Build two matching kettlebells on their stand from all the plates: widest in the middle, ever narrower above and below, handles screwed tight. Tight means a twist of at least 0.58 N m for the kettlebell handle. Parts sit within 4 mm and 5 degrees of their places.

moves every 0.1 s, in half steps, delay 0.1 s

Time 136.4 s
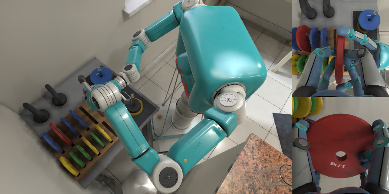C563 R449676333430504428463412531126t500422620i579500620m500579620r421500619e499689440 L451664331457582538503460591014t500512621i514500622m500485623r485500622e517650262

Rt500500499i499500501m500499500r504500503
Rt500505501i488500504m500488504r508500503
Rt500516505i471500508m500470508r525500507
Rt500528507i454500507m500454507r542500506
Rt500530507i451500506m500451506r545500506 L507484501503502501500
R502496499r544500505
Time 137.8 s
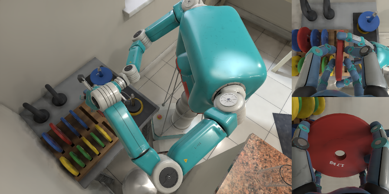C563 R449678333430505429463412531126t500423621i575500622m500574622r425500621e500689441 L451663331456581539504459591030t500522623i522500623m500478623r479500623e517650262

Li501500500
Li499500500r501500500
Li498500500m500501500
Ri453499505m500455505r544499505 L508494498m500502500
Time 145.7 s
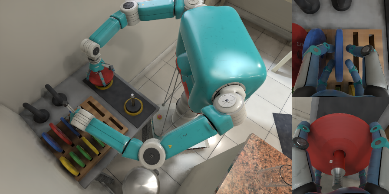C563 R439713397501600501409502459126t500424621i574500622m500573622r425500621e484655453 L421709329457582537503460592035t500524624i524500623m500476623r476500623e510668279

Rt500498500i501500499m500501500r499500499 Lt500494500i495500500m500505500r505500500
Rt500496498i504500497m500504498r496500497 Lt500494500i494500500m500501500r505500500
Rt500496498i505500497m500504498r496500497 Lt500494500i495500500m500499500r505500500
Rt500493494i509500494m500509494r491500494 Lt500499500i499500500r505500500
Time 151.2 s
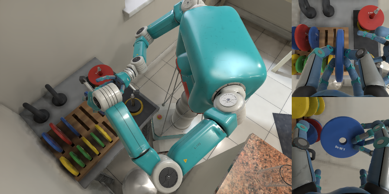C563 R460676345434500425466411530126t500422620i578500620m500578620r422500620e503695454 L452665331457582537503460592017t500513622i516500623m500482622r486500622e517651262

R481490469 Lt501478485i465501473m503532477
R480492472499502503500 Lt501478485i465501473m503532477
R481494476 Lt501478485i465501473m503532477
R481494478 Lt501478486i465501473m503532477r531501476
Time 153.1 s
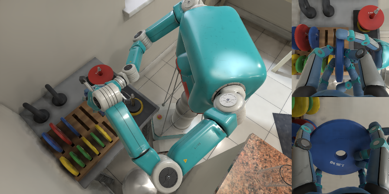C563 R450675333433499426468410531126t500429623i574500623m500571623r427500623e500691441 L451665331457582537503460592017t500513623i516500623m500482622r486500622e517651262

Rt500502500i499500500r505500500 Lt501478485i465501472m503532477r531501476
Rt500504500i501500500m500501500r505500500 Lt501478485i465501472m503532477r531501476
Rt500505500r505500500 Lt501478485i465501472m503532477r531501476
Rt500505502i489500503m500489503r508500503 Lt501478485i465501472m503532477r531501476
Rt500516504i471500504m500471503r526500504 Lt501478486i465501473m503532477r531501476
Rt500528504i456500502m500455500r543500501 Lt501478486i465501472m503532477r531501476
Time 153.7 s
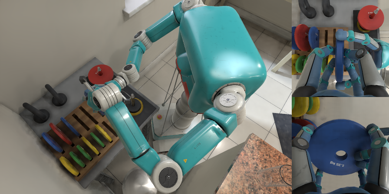C563 R450675333433499426468410531122t500432623i569500623m500568623r433500623e500691441 L452665331457582537503460592017t500513623i516500623m500482622r486500622e517651262

Rt500531503i453500500m500453498r547500498 Lt501478485i465501472m503532477r531501476
Rt500531502r547500498 Lt501478485i465501472m503532477r531501476
Lt501478485i465501472m503532477r531501476
Lt501478485i465501472m504532477r531501476
Rm499453498 Lt501478486i465501472m504532477r531501476
L503496501t501483490i472501481m502526484r525501483
Lt500494497i489500495m501509496r509500496
Lt500501500i501500500m500499500r499500500
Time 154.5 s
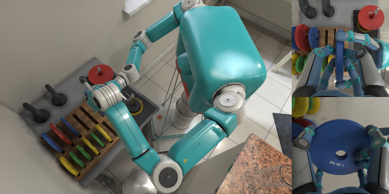C563 R450675333433499426468410531119t500433624i568500624m500566623r435500624e500691441 L451666331457582537503460592018t500513623i516500623m500482622r486500622e517651262

Lt500502500i502500500m500498500r498500500
Lt500503500i503500500m500497500r497500500
Ri454499500m499454498r547499498 Lt500503499i503500499m500497499r497500499
Ri454499500m498454498r547499498 Lt500503499i503500499
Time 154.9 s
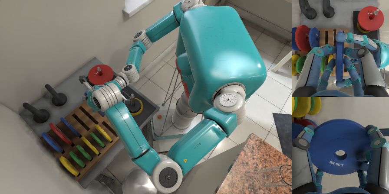C563 R450676333433500426467410530119t500433624i567500624m500565623r435500624e501691441 L451665331457582538503460591024t500516623i520500624m500479623r483500623e517651262

Ri454499500m498454498r547499498 Lm500499500r498500500
Ri454498500m498455498r547498498 Lt500502500i501500500m500502500
Ri454498500m498455498r547498498 Lt500502501m500502501r498500501
Ri454498500m498455498r547498498 L504496500
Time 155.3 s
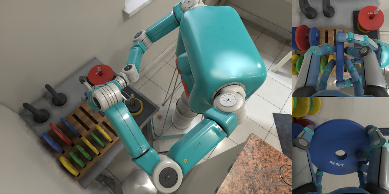C563 R450676333433499426468410531119t500433624i567500624m500565623r435500624e501691441 L451665331457582538503460591029t500519622i522500623m500478622r481500622e518651262

Ri454498500m498455498r547498498 L508490498
Ri454498500m498455498r547498498 L511482494t500501500m500499500r499500500
Ri454497500m497455498r547498498 L516472492r499500500
Ri454497500m497455498r547497498 L518466488
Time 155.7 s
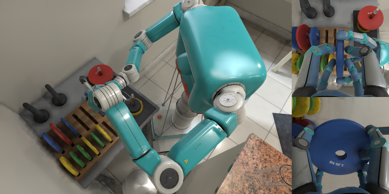C563 R450675333433499426468410531119t500432624i567500624m500565623r435500624e501691441 L452663330457582537503460592029t500521623i522500623m500479623r479500623e518650261

Ri454497500m497455498r547497498 L519464485
Ri454497500m497455498r547497498 L521464484t500503500i502500500m500498500r497500500
Rt499531503i454497500m497455498r547497498 L523458483
Rt499531503i454497500m497455498r547497498 L525454482t500502500
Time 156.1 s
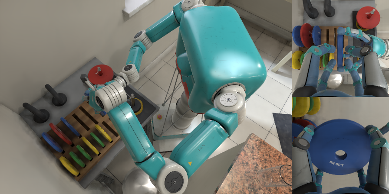C563 R450675333433499426468410531119t500432624i567500624m500565623r435500624e501691441 L456656327457582537503460592033t500523623i523500623m500477623r477500623e520647258

R503492505501500497500t499531503i454496500m497455498r547497498 L522462486
R503492510504500495500t499531503i454496500m496455498r547496498 L515476490
R499492519510498493500t499531503i455496500m496455498r547496498 L507486496
R498492526514498488500t499531503i455496500m496455498r547496498 L504492500
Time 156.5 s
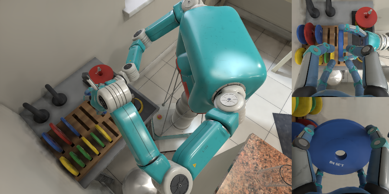C563 R450676335433503426465411528119t500432624i567500624m500565623r435500624e500690442 L459650324457582537503460592035t500524623i524500623m500476623r476500623e522643256

R494494535518500483500t499531503i455496500m496455498r547496498
R496494539522500481500t499531503i455496500m496455498r547496498
R494494544525500480500t499531502i455496500m496456498r547496497
R494494544525498480500t499531502i455495500m496456498r547496497e468430538
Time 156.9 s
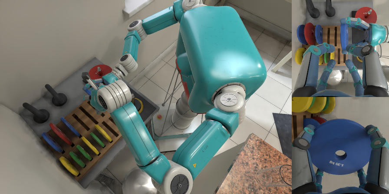C563 R448677342435522428454413515119t500432624i567500624m500565623r435500624e493681449 L459650324457582538503460592035t500524623i524500623m500476623r476500623e522643256

R494494544524498481500t499531502i455495500m496456498r547496497
R494492544523500479500t499531502i455495500m496456498r547495497
R494494544523500479500t499531502i456495500m496456498r547495497
R494494544524500481500t499531502i456495500m496456498r547495497 L504498500
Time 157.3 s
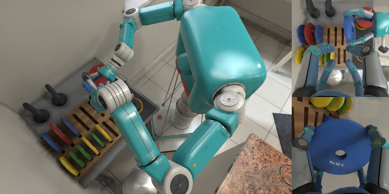C563 R446678352441546433440420499119t500432624i567500624m500565623r435500624e487667457 L459650324457582537503460592035t500524623i524500623m500476623r476500623e522643256

R494496544525500480500t499531502i456495500m496456498r547495497e488440520 L502504495
R496494543525500480500t499531503i456495501m496457499r546495498 L500510487
R497494545523498479500t499531503i456495501m495457499r546495498 L495524473499500498500
R497496545523498479500t499531503i456495501m495457499r546495498 L491536462
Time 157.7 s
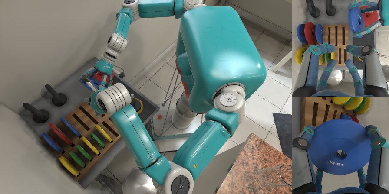C563 R444680361450566444428432484119t500432624i567500624m500565623r435500624e485656461 L459652322457582537503460592035t500524623i524500623m500476623r476500623e523644255

R493496547524500481500t499531502i456495500m495457498r547495497 L489546454498500496500
R495498546524500481500t499531503i457494501m495457499r546495498 L489550449
R496500548524500481500t499531503i457494501m495457499r546495498 L489550449497500499500
R495500550525500480500t499531503i457494501m495457499r546495498 L487550450496500497500
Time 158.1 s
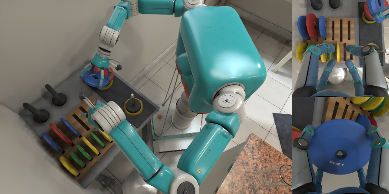C563 R443682371462582457419448473119t500432624i567500624m500565623r435500624e484649462 L456663311459584537502461592035t500524623i524500623m500476623r476500623e527649251

R496500548524500478500t499531503i457494501m495457499r546494498 L489550449
R496500548523500479500t499531503i457494501m495457499r547494498 L489550449497500499500
R498500547524498481500t499531503i457494501m495458499r546494498 L489548449496500497500
R496498548524498481500t499531503i457494501m495458499r546494498 L487548450
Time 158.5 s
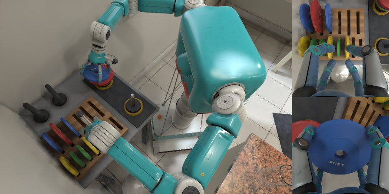C563 R441685382477593472412467464119t500433624i567500624m500565623r435500624e484645462 L452675300461585535502463593035t500524623i524500623m500476623r476500623e532653248

R495500546525500480500t499531503i457494501m495458499r546494498 L486552453499500498500
R497502545525500480500t499531502i458494500m495458499r547494497 L485556460498500496500
R497500540522500481500t499531502i458494500m494458499r547494497 L486556478
R497498538518500483500t499531502i458494500m494458499r547494497 L486554494498500501500
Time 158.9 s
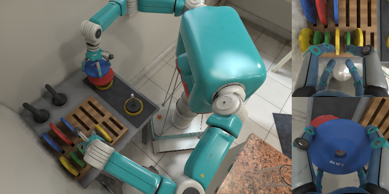C563 R440688392492599490409488459119t500433624i567500624m500566623r435500624e483643458 L449687291463587534501464593035t500524623i524500623m500476623r476500623e534658248

R499502528514500488500t499531502i458494500m494458499r547494497 L486554503
R500504518510500493500t499531502i458494500m494458499r547494497e500492491 L487550509
R502506508t499531502i458493500m494458499r547494497 L490536512
R504504503t499531502i458493500m494458499r547494497 L496520509
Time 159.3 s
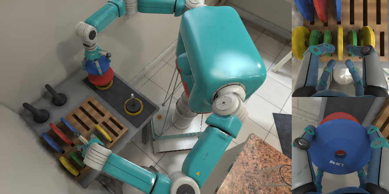C563 R439691398500600500409500459119t500433624i567500624m500566623r435500624e483642455 L445699292463587533501464593035t500524623i524500623m500476623r476500623e533663250

R506500499t499531502i458493500m494458499r547494497 L500508504
Rt499531502i458493500m494458499r547494497
Rt499531502i458493500m494458499r547494497
Rt499531502i459493500m494458499r547493497
R503488501t499531502i459493501m494458499r547493497
R504494500t499531502i459493501m494458499r547493497 L501502502
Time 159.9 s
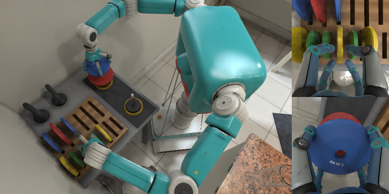C563 R439693397500600500409500459119t500433624i567500624m500566623r435500624e483643455 L444702293463587533501464593035t500524623i524500623m500476623r476500623e532665251

R504500500499500503500t499531502i459493501m494458499r547493497 L497510504
R504508500t499531502i459493501m493459499r547493497 L495518507
R503514501t499531502i459493501m493459499r547493497 L493522508
R503518501t499531502i459493501m493459499r547493497 L491524509
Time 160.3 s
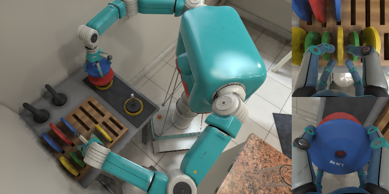C563 R439695398499600499409499459119t500433624i567500624m500566623r435500624e483644456 L443704293463586533501464593035t500524623i524500623m500476623r476500623e531666252

R502518499t499531502i459493501m493459499r547493497 L491522509
R503520501t499531502i459493501m493459499r547493497 L494518510
R504522500t499531502i460493501m493459499r547493497 L496512509
R504524500t499531502i460493501m493459499r547493497 L500506504
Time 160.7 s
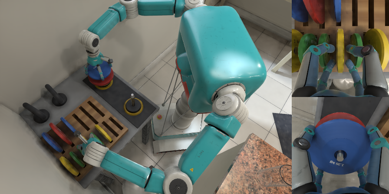C563 R439702398499600499409499459119t500433624i567500624m500566623r435500624e483648456 L441710295463587533501464593035t500524623i524500623m500476623r476500623e530669255

R504522500t499531502i460492501m493459499r547493497
R503512501t499531502i460492501m493459499r547493497
R503502501t499531502i460492501m493459499r547493497
Rt499531502i460492501m493459499r547493497
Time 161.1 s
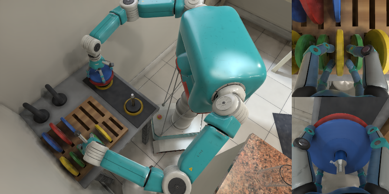C563 R440709398499600499409499459119t500433624i567500624m500566623r435500624e484652456 L440711296463587533501464593035t500524623i524500623m500476623r476500623e529669256

Rt499531502i460492501m493459499r547493497
Rt499531502i460492501m493459499r547493497
Rt498531502i460492501m492459499r547493497
Rt499523503i470494503m495469502r536494501 Lt500496500i496500500m500504500r504500500
Rt499508502i490498502m498490502r512498502 Lt500495500m500505500r505500500
Rt500499500i501500500m500501500r499500500 Lt500495500i495500500
